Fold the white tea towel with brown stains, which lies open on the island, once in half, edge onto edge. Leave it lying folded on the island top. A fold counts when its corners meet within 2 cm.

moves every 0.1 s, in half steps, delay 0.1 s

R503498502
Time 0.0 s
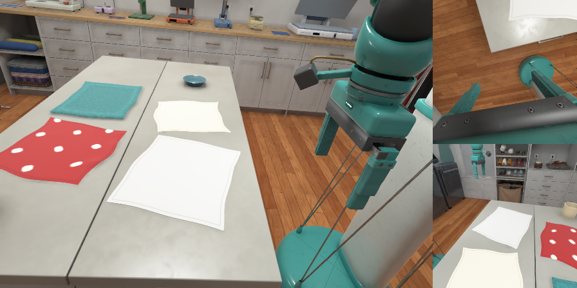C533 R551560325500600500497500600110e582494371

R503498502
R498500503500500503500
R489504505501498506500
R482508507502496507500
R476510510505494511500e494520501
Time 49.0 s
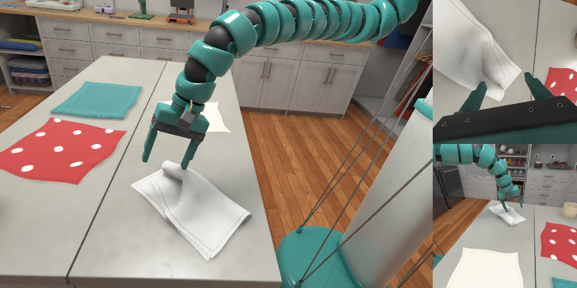C533 R480593367470594482409466478082e541519413

R536506482493534490500
R535508483493534490503e510508490
R535510483491534489500
R533510482491534489503
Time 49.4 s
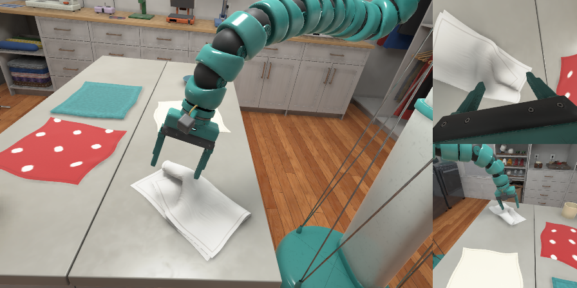C533 R487595363473595483404473504089e543516410

R531510481490534490500e509516494
R534510480491532489500
R535512483491532489500e511536498
R533508479490532490500
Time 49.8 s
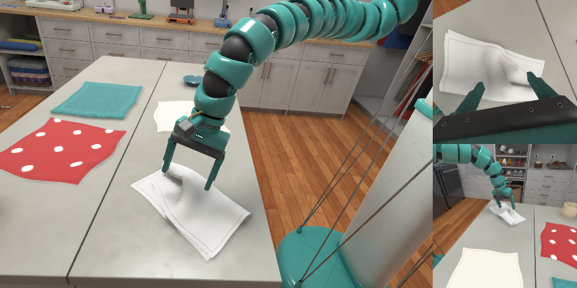C533 R493598359476596483406482529092e545518408

R530512482490534490500
R532514484491534489500
R534514480493534490500
R532514484493532490500
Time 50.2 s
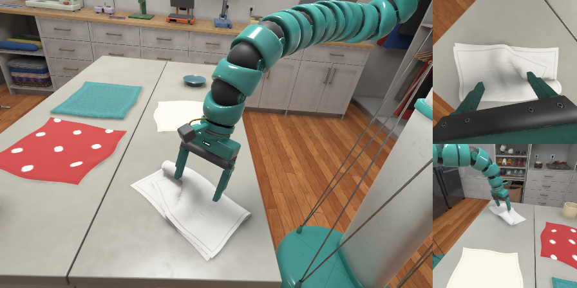C533 R499600355480596482415492552092e548521407

R525512486493526492500
R516512492495520494500
R508520493
R500530493
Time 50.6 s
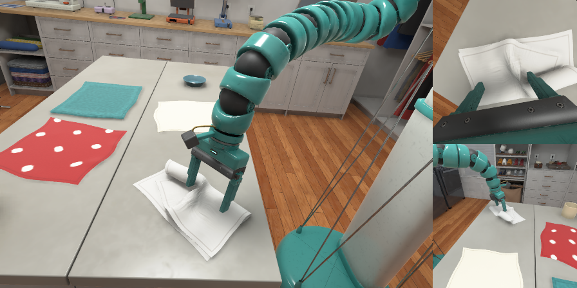C533 R504603352482597482427499568092e550522405

R499530494
R500520500
R500506500499500502500
R502502501
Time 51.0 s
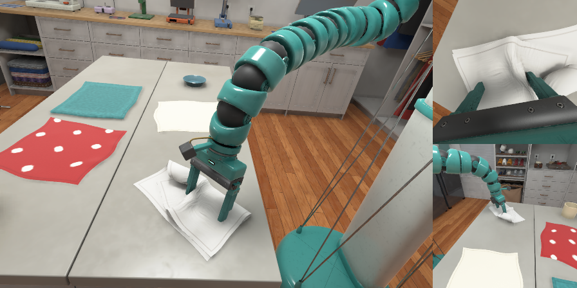C533 R504609352482597481427500569092e550528404

R503502502500504500500
R502502507500508500500
R505502514500516500500
R506502519500520500500
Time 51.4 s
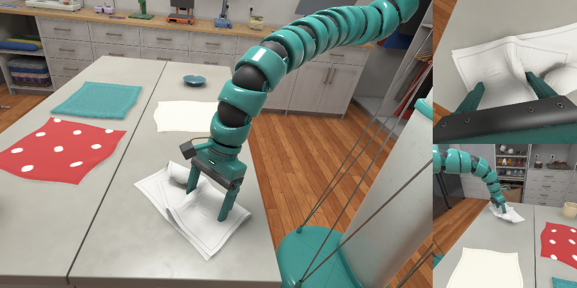C533 R504609352482597481429500571092e550528404

R504502515
R502502507500506500500
hold
R503502502
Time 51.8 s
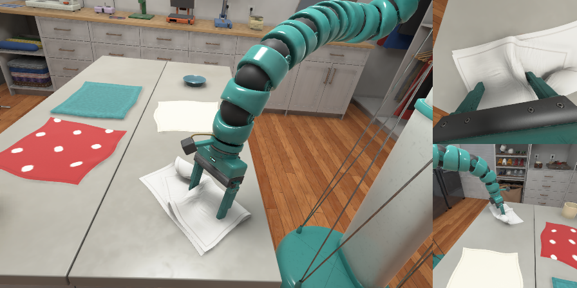C533 R504609354480596483436500577092e550524405

hold
hold
R504502508501506498500
R505502514501514498500
R506502519500520500500
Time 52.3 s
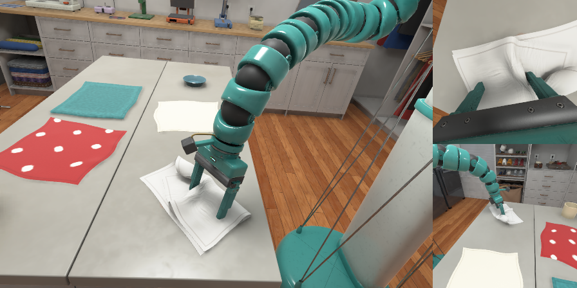C533 R505609355480596483437500578092e550523405

R508502523500524500500e505490506
R513502527501528498500e507504518
R514502525501530498500e508512516
R514502525500528500500e509512514
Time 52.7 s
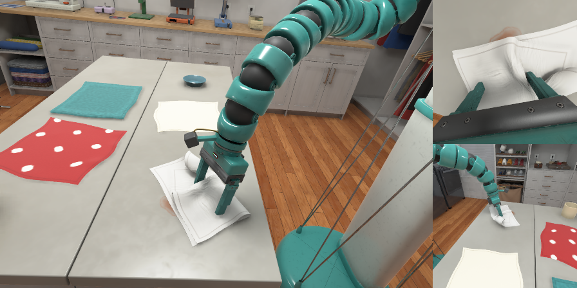C533 R506609359477596487451501587092e551520406

R516502522500528500500e511504513
R515502521501526498500e507506510
R513502517501520498500e505504506
R511502513500514500500e505512511
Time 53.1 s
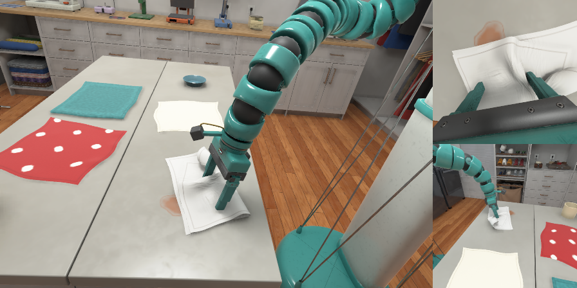C533 R508609363475597492469500595092e554521408

R509498509500510500500e503512512
R509486504
R509470501
R510448503
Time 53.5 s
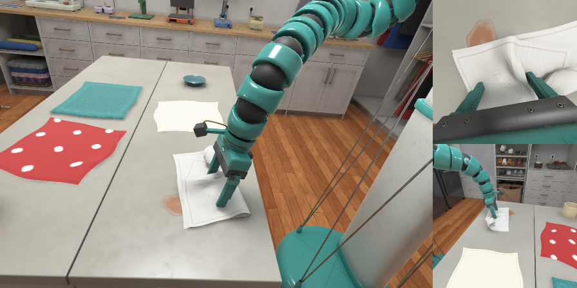C533 R510608365475597493477501597092e555522411

R509440509501498498485
R492448529504486495500
R475462548504476491470
R462476562505472489500
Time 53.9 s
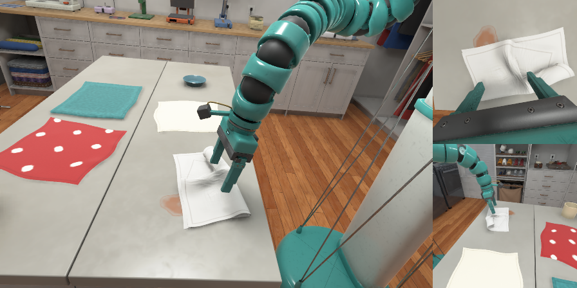C533 R511598368476597494473500596092e555516415

R463486567507470488471
R464494566507470488500
R464498566507470488500
R463502567507472488500
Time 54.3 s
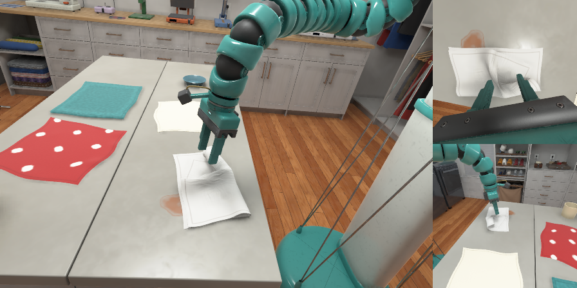C533 R502594381486599493453499588051e547516426

R464502563505472489500
R473504550506478492500
R483504537504484495500
R493502517502492497500
